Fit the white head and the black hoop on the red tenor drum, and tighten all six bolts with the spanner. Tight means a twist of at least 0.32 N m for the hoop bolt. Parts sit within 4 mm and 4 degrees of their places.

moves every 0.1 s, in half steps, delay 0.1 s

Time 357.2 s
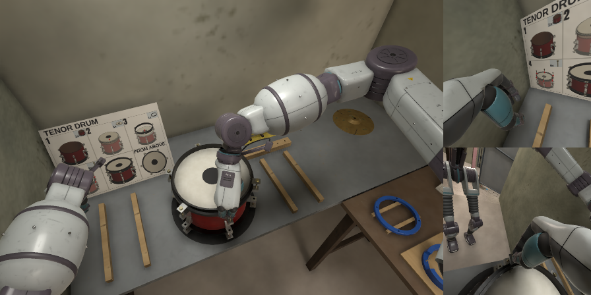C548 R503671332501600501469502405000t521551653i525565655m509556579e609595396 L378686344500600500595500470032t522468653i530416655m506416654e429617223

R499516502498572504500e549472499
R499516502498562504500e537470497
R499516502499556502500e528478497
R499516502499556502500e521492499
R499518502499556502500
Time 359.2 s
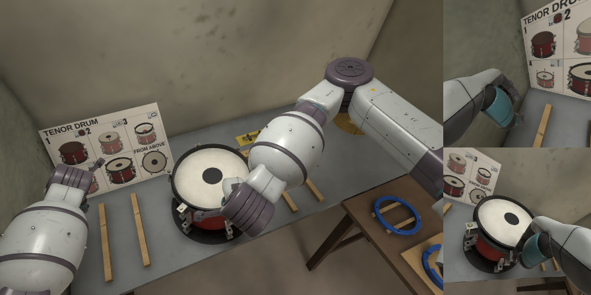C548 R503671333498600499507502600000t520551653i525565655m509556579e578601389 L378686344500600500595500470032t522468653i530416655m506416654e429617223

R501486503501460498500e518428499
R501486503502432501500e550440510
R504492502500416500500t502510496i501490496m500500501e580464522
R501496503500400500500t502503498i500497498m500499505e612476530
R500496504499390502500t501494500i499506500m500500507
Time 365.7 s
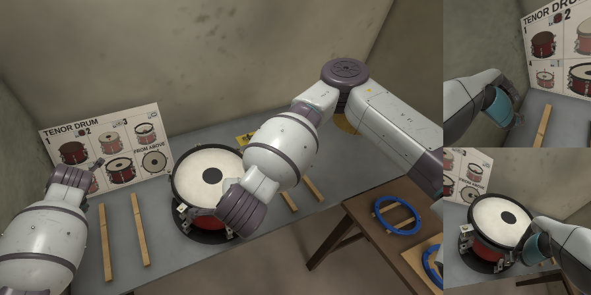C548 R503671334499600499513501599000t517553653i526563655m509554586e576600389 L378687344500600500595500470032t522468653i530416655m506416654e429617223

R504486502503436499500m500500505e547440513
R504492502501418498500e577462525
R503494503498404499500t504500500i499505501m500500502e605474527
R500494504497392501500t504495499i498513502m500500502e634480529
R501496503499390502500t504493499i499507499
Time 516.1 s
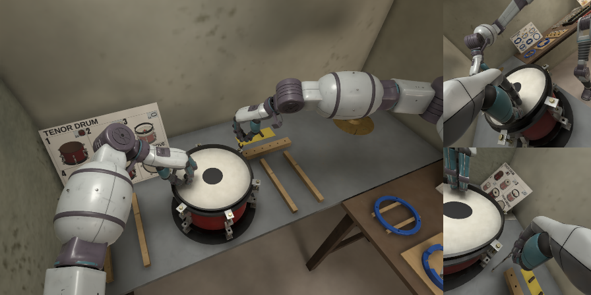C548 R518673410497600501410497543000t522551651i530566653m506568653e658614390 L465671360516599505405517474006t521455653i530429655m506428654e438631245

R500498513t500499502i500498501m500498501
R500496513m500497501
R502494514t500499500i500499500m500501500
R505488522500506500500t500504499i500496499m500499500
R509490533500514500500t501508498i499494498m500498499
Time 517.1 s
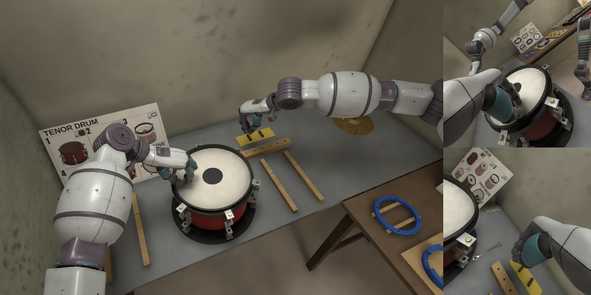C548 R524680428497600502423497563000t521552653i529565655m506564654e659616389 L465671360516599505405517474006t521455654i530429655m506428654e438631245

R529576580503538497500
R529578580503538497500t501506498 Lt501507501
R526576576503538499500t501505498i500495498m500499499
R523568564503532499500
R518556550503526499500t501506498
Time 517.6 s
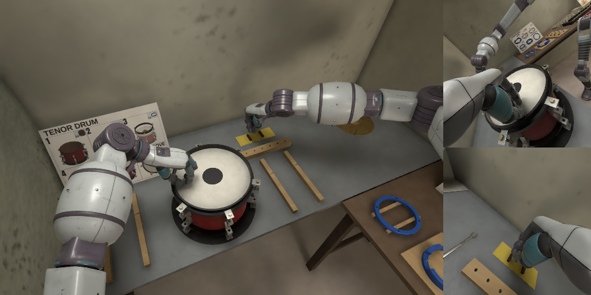C548 R531699448499600503448497585000t521551653i530565655m506563654e654622390 L465671360516599505405517474006t522455653i530429655m506428654e438631245

R512546532503516499500t501508498i499494498 L499512497
R505538518503508499500m500499500e486510502
R501536507503504499500
R499530506t501506498i500494498
R499522502t501505499i500495499m500499500
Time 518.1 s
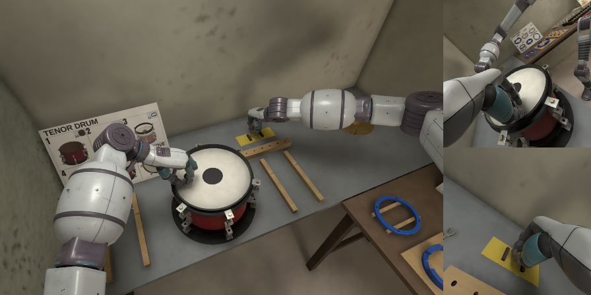C548 R534711456500600504460496592000t521552653i530565655m506563654e649627390 L465671360516599505405517474007t521455653i530429655m506428654e438631245

Rt501504499
Ri499496499
Rt501502499i500498499m500501500
hold
Rt501503499
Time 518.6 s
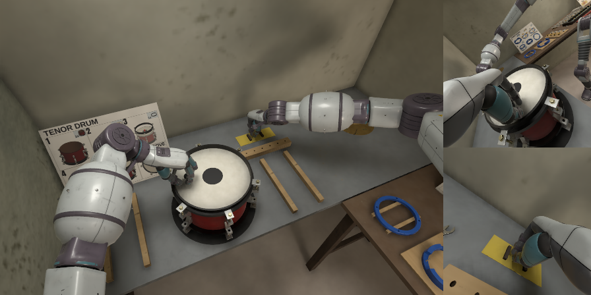C548 R534714457500600504460496592000t521551653i530565655m506563654e649628390 L465671360516599505405517474007t521455653i530429655m506428654e438631245

Rt501506498i499495498m500499499
Rt501507498i499495498m500498499
Rt501507498
Rt501508498i500495498
Rt501507498
Rt501506498
Rt501505499i500495499m500499500
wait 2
Rt501502499i499498499m500501500
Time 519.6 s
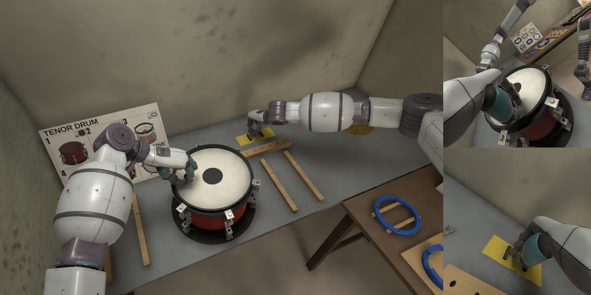C548 R534714457500600505460496592000t520552653i530565655m506563654e649628390 L465671360516599505405517474007t521455653i530429655m506428654e438631245

Rt501501499
hold
Rt501505498i500496498m500499499 Lt502506502
Rt502508498i500494498m500498499
Rt502509498i500494498
Rt502509498m500498500
Rt501505498i500495498m500499500
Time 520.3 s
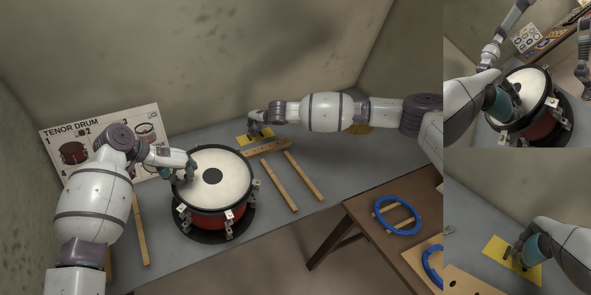C548 R534714457500600505460496592000t520552653i530565655m506564654e649628390 L465671360516599505405517474007t521455653i530429655m506428654e438631245

Rt501503499i500496499
Ri500497499
Rt501505499i499496499
Rt501504499
Ri499497499
Rt501503499m501500500
Rm501500500
Rm500500499
Rm499500500
Rt501504499m499499500
Rt502505499i500496498m500499500
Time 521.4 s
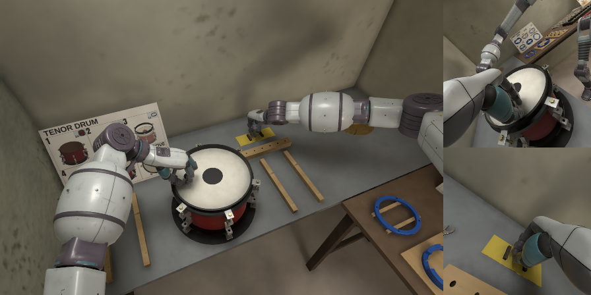C548 R534714457500600505460496592000t520551653i530565655m506564654e649628390 L465671360516599505405517474006t521455653i530429655m506428654e438631245

Rt501504499i500497499 Lt502506501
Rt501503499
Rt501504499i500496499
Rt501503499i500496499
hold
Ri500497499
hold
hold
hold
hold
hold
hold
hold
hold
hold
hold
hold
Lt502506502
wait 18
Lt502506501
hold
hold
hold
hold
hold
hold
R496474498500496500500
R491450491500488500500t501504499
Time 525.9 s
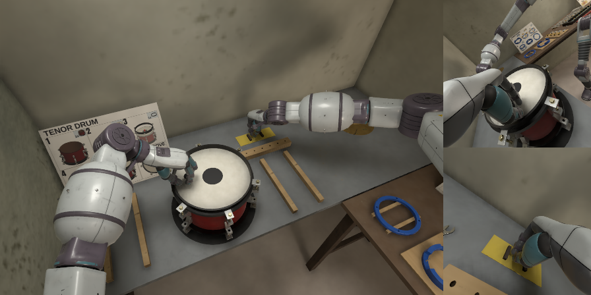C548 R534714457500600505460496592000t520551653i530565655m506563654e649628390 L465671360516599505405517474007t521455653i530429655m506428654e438631245

R476448476498468499500t501499499i500502499m500505500 Lt502505502
R462472458496448498500t501489500i500506499m500512501
R452486451498436499500t501485501i500516500m500518501e501482503
R450492450497432501500t501483500i500517500m500514500e493482506
R448494450496430500500t500489500i500512500m500509500
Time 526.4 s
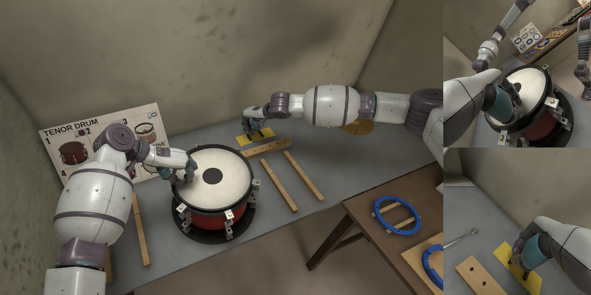C548 R529704450500600504437497578002t521547653i530568654m506571654e651623390 L465671360516599505405517474007t521455653i530429655m506428654e438631245

R449496448496430500500
R448496450496430500500m500502500
R448496450496430500500
R448496450496430500500
R447498447496430498500
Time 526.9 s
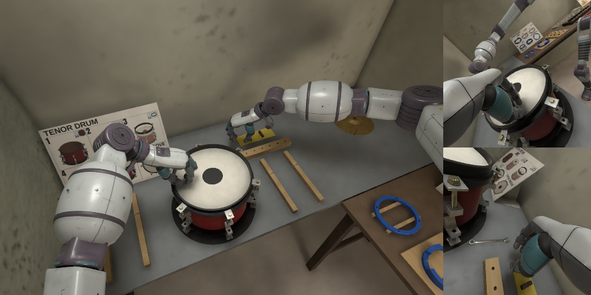C548 R515702435499600502402499520030t521533653i530583654m506583654e644623392 L465671360516599505405517474006t521455653i530429655m506428654e438631245

R450498450496434498500e430520507
R453500454496440498500e431516506
R463508465498454499500
R476518476498470499500 Lt502506501
R490516489498484499500
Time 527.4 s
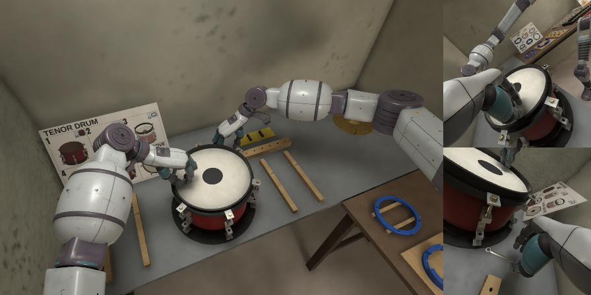C548 R503702423499600501406500466030t521533653i530583654m506583654e629628393 L465671360516599505405517474006t521455653i530429655m506428654e438631245

hold
hold
hold
Rt500495501i499507502m500496497
Rt500481502i497522503m501481483
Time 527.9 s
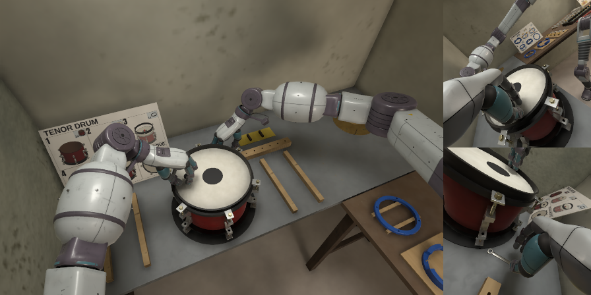C548 R502704422500600500409500459030t521532653i530583654m506583654e626630393 L465671360516599505405517474007t521455653i530429655m506428654e438631245

Rt500470502i494535501m502474463
Rt500460498i493535498m502477450
Ri494525496m502489458
Rt501482496i497513496m501496479
Rm500498492
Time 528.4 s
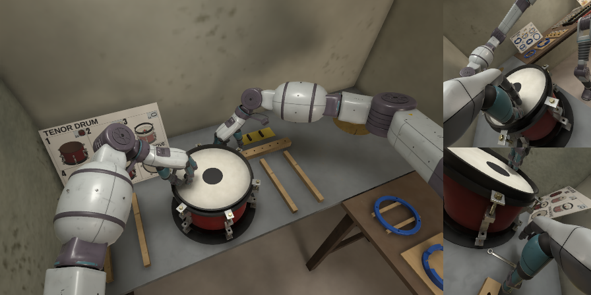C548 R502704421500600500409500459080t521490653i522626654m508554599e626630393 L465671360516599505405517474007t521455653i530429655m506428654e438631245

Rt500497499m500500496 Lt502505502
Rt500504501i500499500m500501496
Rt500509501i500496500
R497506501t500513502i499494500
R497508501t499512501i499494499
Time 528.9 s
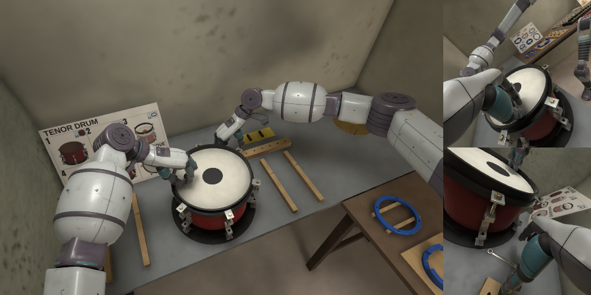C548 R502704421500600500409500459076t522490653i522620656m508554593e626630393 L465671360516599505405517474006t521455653i530429655m506428654e438631245

R500508500t499511500i499496498
R500506500t500511500
R499506502t500510500i500497499 Lt501505501
R497506501t500509497i500494500
R497506501t501510490i500491496
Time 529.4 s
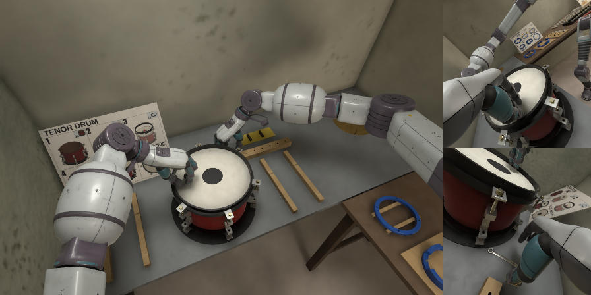C548 R502706422500600500409500459053t521509653i521610655m508554593e625631393 L465671360516599505405517474006t521455653i530429655m506428654e438631245

R497506501t502510485i501490491
R499506502t503509482i502490486
R500508500t502507488i503491484
R500508500t501508494i503491489 Lt501506501
R500510500t500509498i502491494
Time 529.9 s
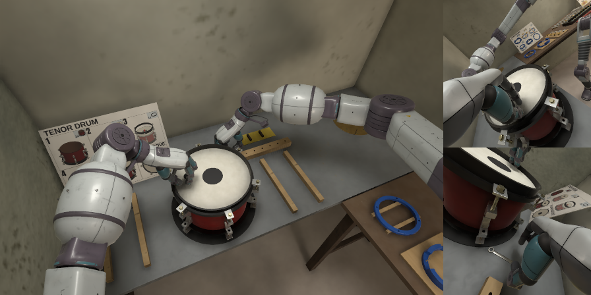C548 R502707421500600500409500459029t524524634i524593638m508554593e625631393 L465671360516599505405517474006t521455653i530429655m506428654e438631245

R499512502t500511500i501490499
R497516501t500506500i501495500
R498520499i501495500
R500520500t500498500i501496500 Lt502505502
R500518500t500499500i500496500
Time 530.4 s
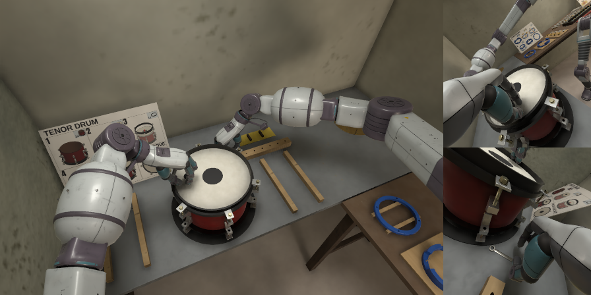C548 R502711421500600500409500459013t524535633i526583635m508554593e624633392 L465671360516599505405517474007t521455653i530429655m506428654e438631245

R498512499t500501500
Rt500499500
R499502502t500504498i500496498m500500498
Rt500501500i500499500m500501500
Rt500502499i500498499m500501500
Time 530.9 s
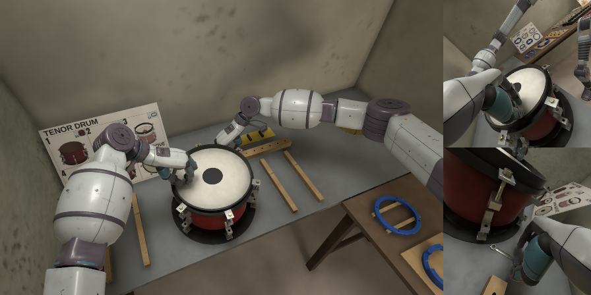C548 R502713421500600500409500459011t524535633i526578635m508554592e624634392 L465671360516599505405517474006t521455653i530429655m506428654e438631245

Rt500500501i500502501m500500501
R499504502t500501500
R499518502e496500500
R497530501
R497534501
R497530501
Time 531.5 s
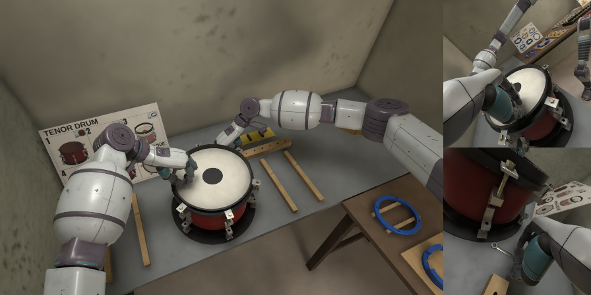C548 R502716422500600500409500459010t524536633i526579635m508554593e623635392 L465671360516599505405517474006t521455653i530429655m506428654e438631245

R497524501
R497518501
R499514502
R500512500
R500508500
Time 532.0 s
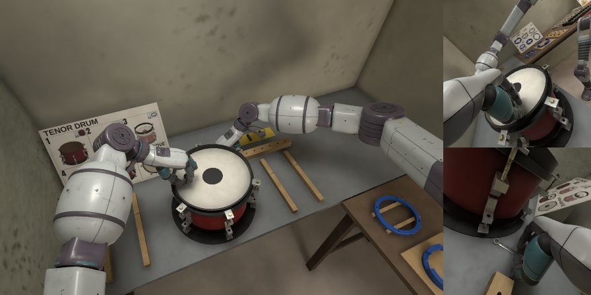C548 R501721422500600500409500459010t524537633i526580635m508554593e622638391 L465671360516599505405517474006t521455653i530429655m506428654e438631245

hold
Lt501505501
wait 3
Rt500504500i500496500
Rt500505500i500495500
Lt502506501
Rt500503500i501496500
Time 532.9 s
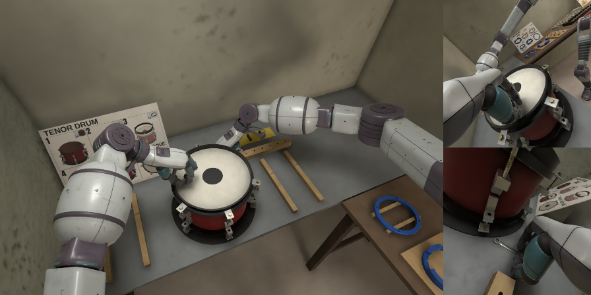C548 R501722422500600500409500459006t524539633i526577635m509554593e622638391 L465671360516599505405517474006t521455653i530429655m506428654e438631245

Ri501496500
Rt500502500i501496500
Rt500503500i500496500
Rt500504500i500496500 Lt502505502
Rt500504500i500496501
